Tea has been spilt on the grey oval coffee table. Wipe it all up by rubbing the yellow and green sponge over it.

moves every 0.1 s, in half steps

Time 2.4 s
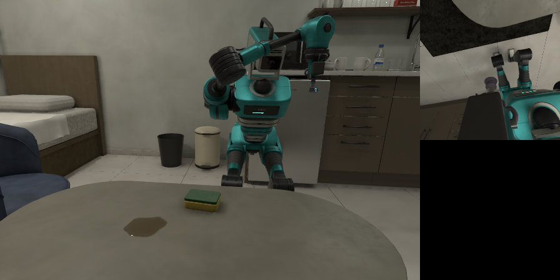C515 R582515448500600503400500509040e515498447

hold
R500506500
R500520497e503530490
R500536497e504548485
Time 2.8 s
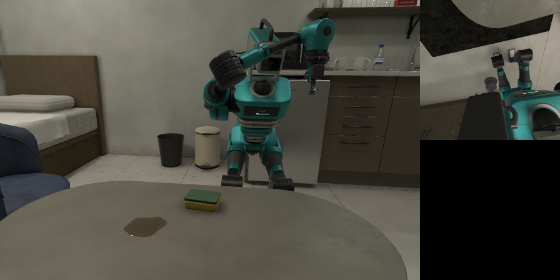C515 R582518448500600503400500509040e515501446

R500546497e503552487
R500544500e503550487
R500540503e502544488
R500534503e502536491
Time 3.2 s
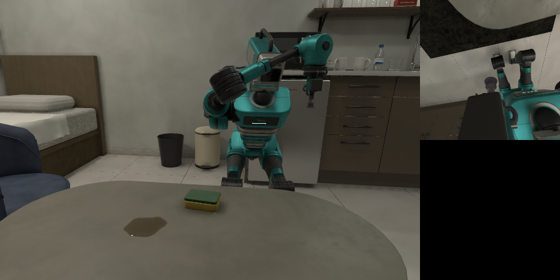C515 R581528448500600503400500509040e516512443

R500522503e502524494
hold
hold
R500502500
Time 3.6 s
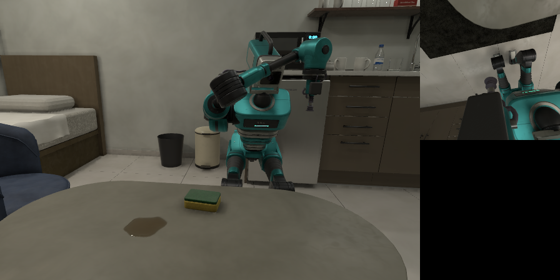C515 R581530448500600503400500509040e516515443

hold
hold
R487508494e482496500
R470518489e459494500
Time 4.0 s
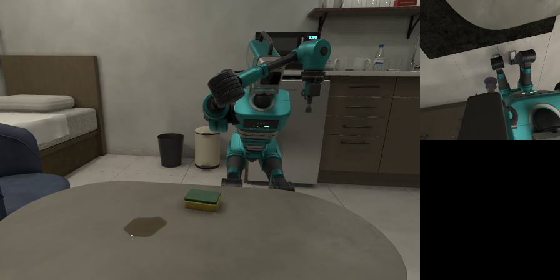C515 R579531447500600503400500509040e514515443

R450526482e441506496
R435534475e428522493
R423542468e415518500
R418544464e410520506
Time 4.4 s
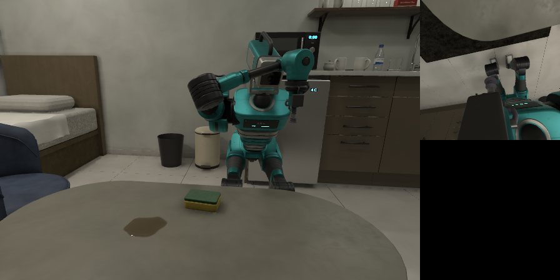C515 R564539441500600502400500509040e499518442

R415542462e413532509
R414542460e417536512
R412542462e414518526
R414542463e422516529
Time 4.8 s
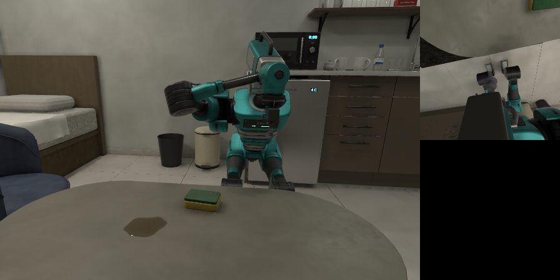C515 R545549432500600503400500509040e479524445

R415540464e429532527
R417542466e435538529
R417542466e438534532
R415538464
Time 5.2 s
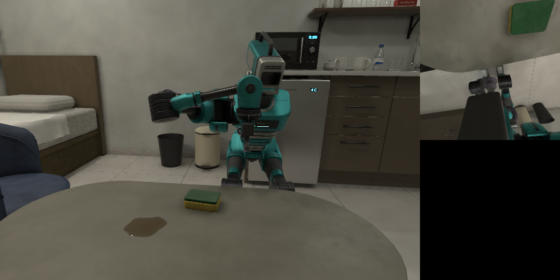C515 R526558424501600503400500509040e464531452

R414540463
R415542464
R417542463
R417544463
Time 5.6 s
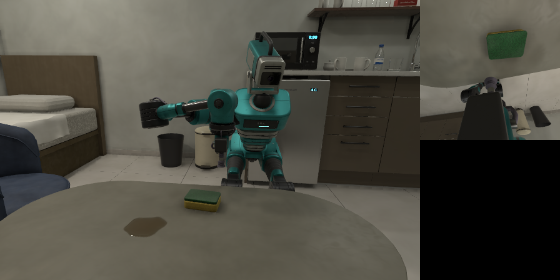C515 R507567416501600503400500509040e454538460

R430544471
R447544480
R469544487
R485540493
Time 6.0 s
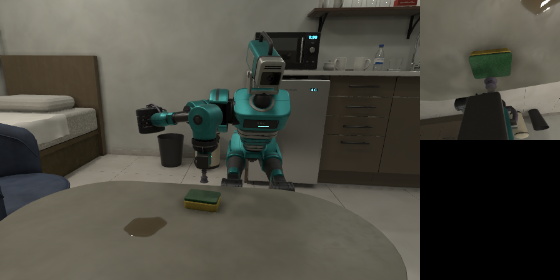C515 R497577412500600503400500509040e450544465

R494522498
hold
R502500501
hold
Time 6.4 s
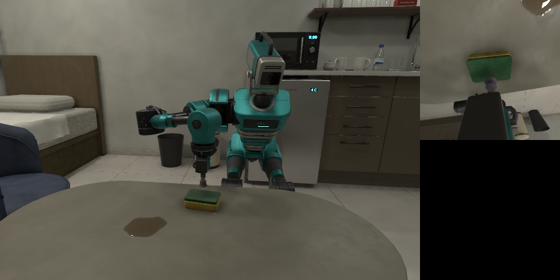C515 R497579412500600503400500509040e449545465

R500502500
R500516497e500500500
R500532497
R500534497
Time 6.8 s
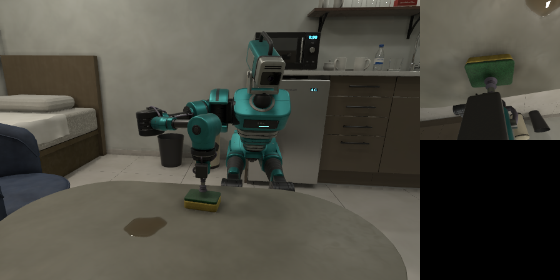C515 R497584411500600503400500509040e449546465

R498530499
R500526500
R500522500500496500500
R502514501500478500500
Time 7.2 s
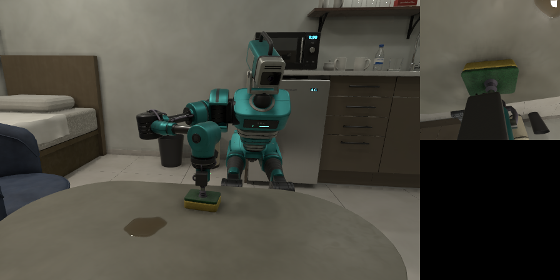C515 R496589411500600503400500505040e449549465

R502506501500458500500
R499504502500444500500
R499504502500438500500e499496502
R500504500500440500500e500494500
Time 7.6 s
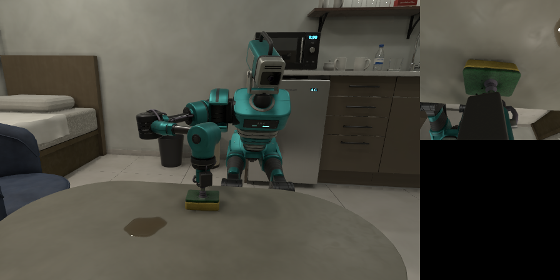C515 R497589411499600502407500464040e449549466

R500504500500448500500e500496500
R500504500500468500500
hold
hold
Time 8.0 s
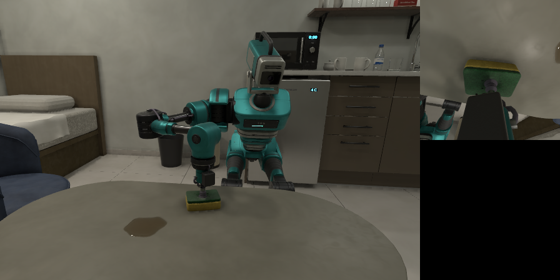C515 R497589411499600502415500447040e449548466

R480502489497500510500
R459504477491498521500
R444504470488498524500
R434502464487498523500
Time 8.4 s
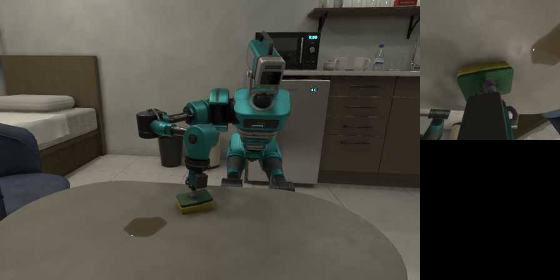C515 R488589405485599495417484447040e449548466

R430502463493498515500
R431504464501500508500
R433504468
R433504471
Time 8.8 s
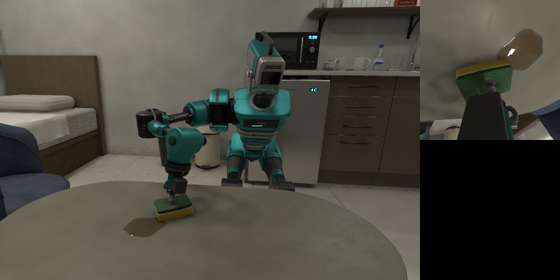C515 R474589398480598494418480447040e448548467

R430504471
R430504471e500492497
R430504471
R430504471501500498500
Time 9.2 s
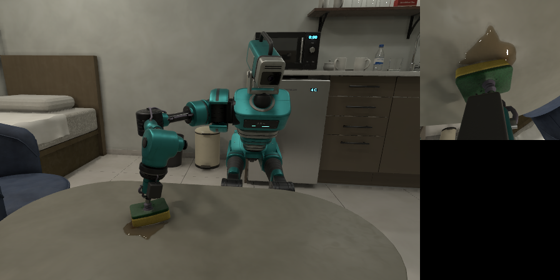C515 R459589392480598494418480447040e448546466

R430504471505500488500
R432504473508502481500
R438504475511502478500
R452504479509500476500
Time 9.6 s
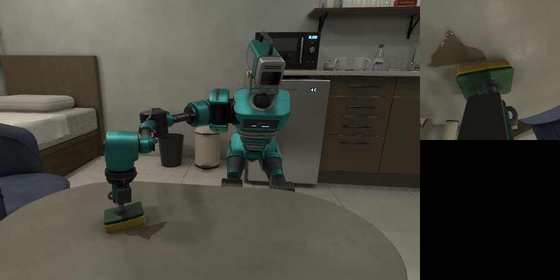C515 R445589386495600501416496446040e453546461

R486504491506500477500
R523502503505500478500
R548502508505500475500
R562502509505500475500
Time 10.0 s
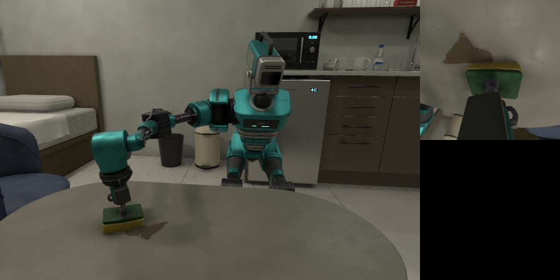C515 R450589386513599505417513446040e456546458

R569502510504500483500e488502511
R571502511503500490500e486500514
R571502514501498496500e486502514
R571504517500500503500
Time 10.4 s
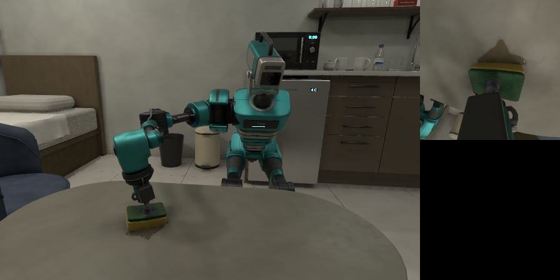C515 R465589389518598506418518446040e453547461

R573504516497500513500
R568506515496500520500
R557506513497500523500
R543504507495500522500
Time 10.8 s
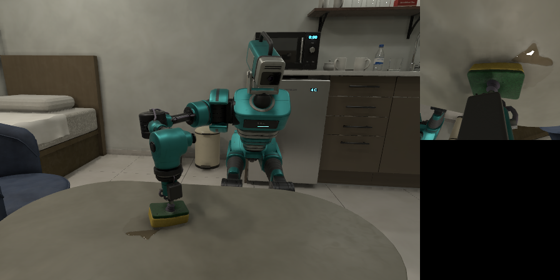C515 R478589392502600502416503446040e453547461

R515504497493500518500
R487506484493500515500
R469504472490500515500
R458504463487500515500
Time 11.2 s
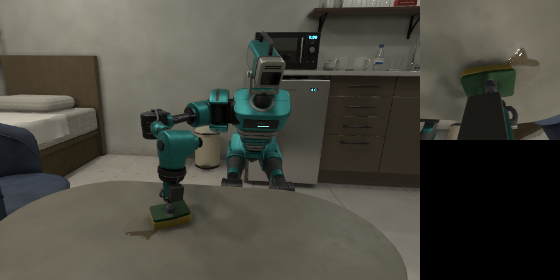C515 R475589388490599495416489447040e454547460

R450504459491500511500
R446504458497500503500
R445504457505500494500
R446502458511500486500
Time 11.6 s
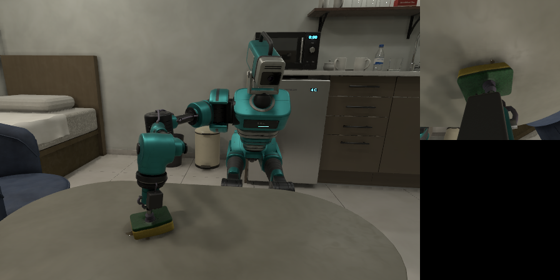C515 R464589379491600496416490446040e459547456

R458502466511500486500
R472504477511500486500
R499502494510500482500
R528502510509500479500
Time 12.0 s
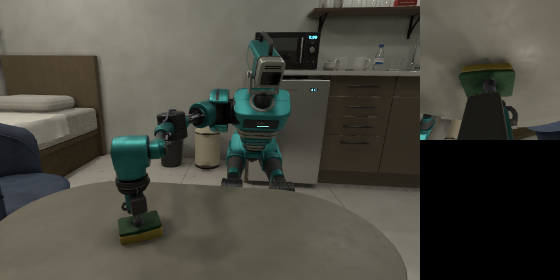C515 R460589375504600504416506446040e471545447

R549502519511500478500
R561502524511500478500e475502518
R565502525505498484500e467502522
R565502525502494491500
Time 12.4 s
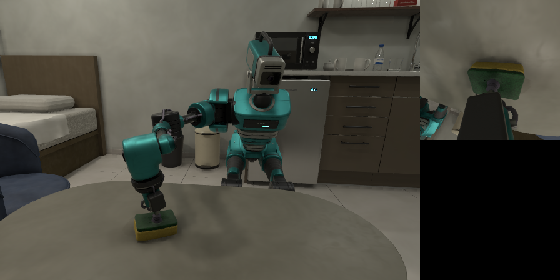C515 R473589380516598510418519446040e467546450

R559504525501486496500
R555504524500478497500
R546504522503472500500
R533504519506468502500
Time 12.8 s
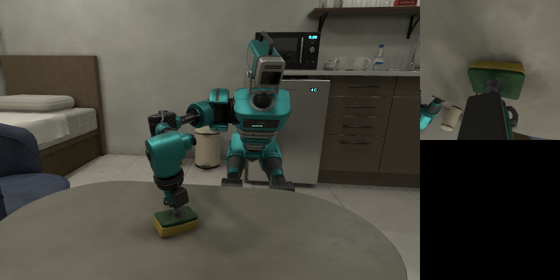C515 R483589385514598513429520432040e463547452

R526504519507468504500
R522502521507468504500
R520502526505468504500
R517504532502466501500e484496510
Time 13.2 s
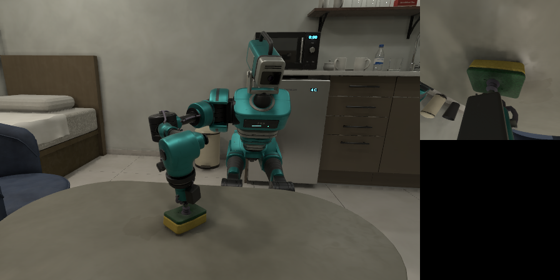C515 R488589389507598519447520418040e464547452

R520504542501468498500
R524504553497472497500
R526504563487480503500
R528504570481490508500
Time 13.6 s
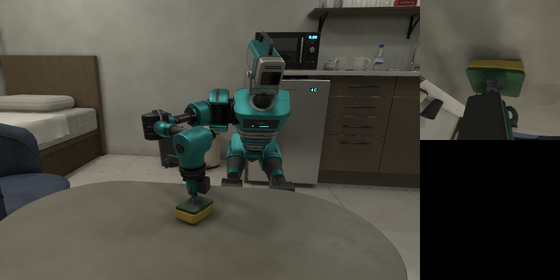C515 R493589401503599513462513408040e456547458

R526504563477496509500
R520502548480498509500
R513504529489498504500
R505504512497500500500
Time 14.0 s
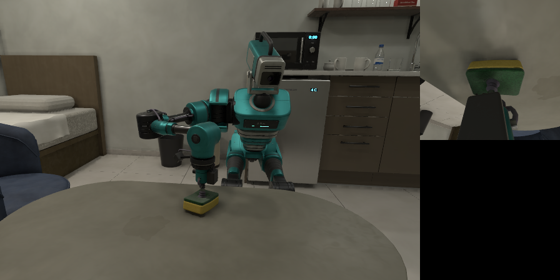C515 R497589410498600501463500407040e449548466

hold
hold
R500504500500522500500
R500504500500546500500e500496500
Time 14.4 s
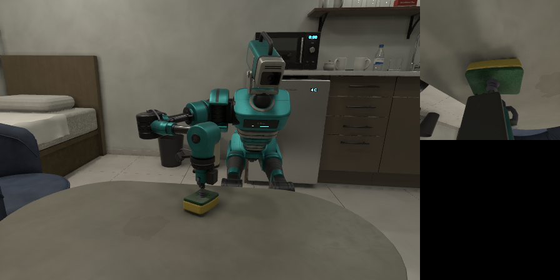C515 R497589410498600501452499412040e449548466

R502504501503558500500e500496500
R502504504503564500500
R502504501500568500500
R502504501500572500500
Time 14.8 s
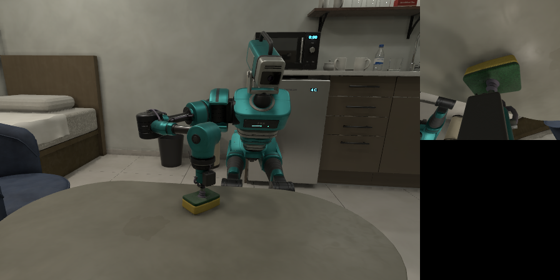C515 R497589410499600502416500445040e449548466

R502504501500572500500
R500504500500572500500e500498500
R500504500500570500500e500496500
R502502501500566500500
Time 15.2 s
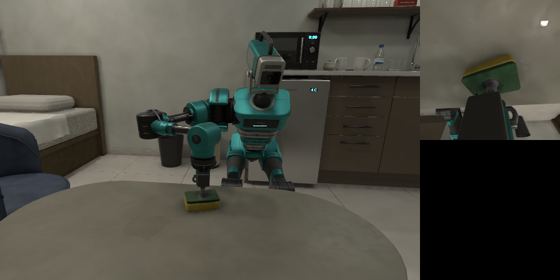C515 R496589411500600502400500496040e449548466

R502504501500562500500
R500502500500554500500
R500488500501532498500
R500474503501512498500
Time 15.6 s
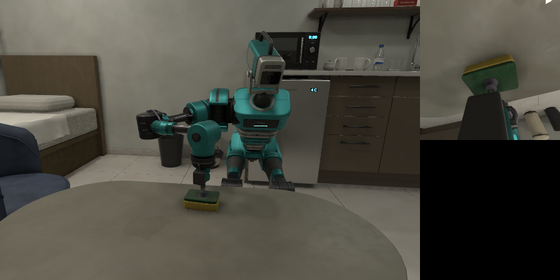C515 R497587412501600503404500527040e449549466

R499454502
R498434499
R501422498e504460493
R503422497
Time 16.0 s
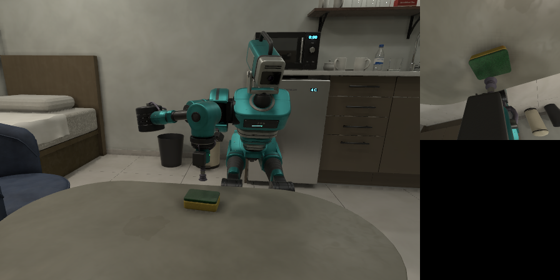C515 R497572411501600502404500527040e449543465

R500438497
R500456497
R500476500
hold
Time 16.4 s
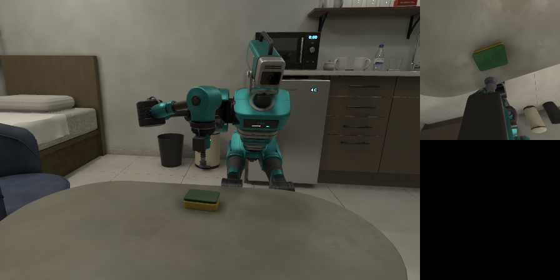C515 R497564411501600502404500527040e450538464

hold
hold
hold
hold
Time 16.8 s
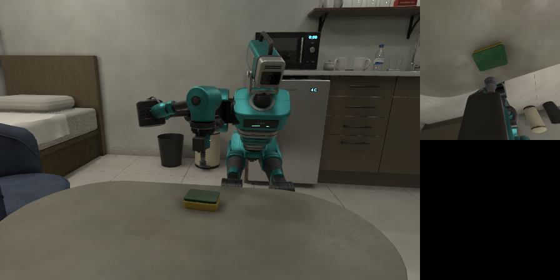C515 R496564411501600503404500527040e450538464

hold
hold
hold
hold
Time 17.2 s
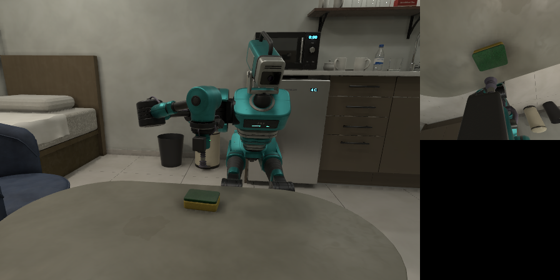C515 R496564411501600503404500527040e450538464

hold
hold
hold
hold
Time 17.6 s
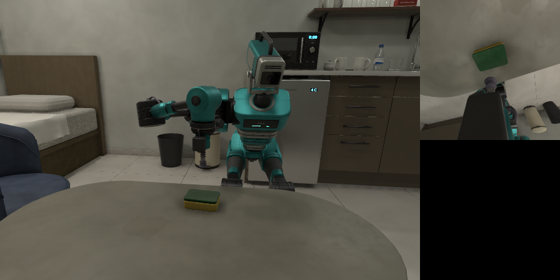C515 R497564411501600503404500527040e450538464

hold
hold
hold
hold
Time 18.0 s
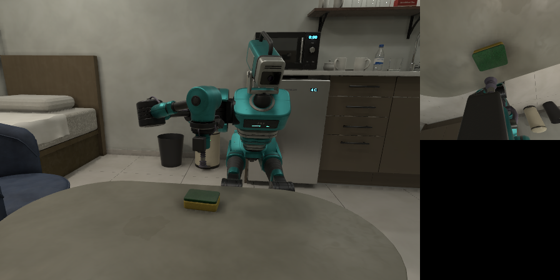C515 R497564411501600503404500527040e450538464

done
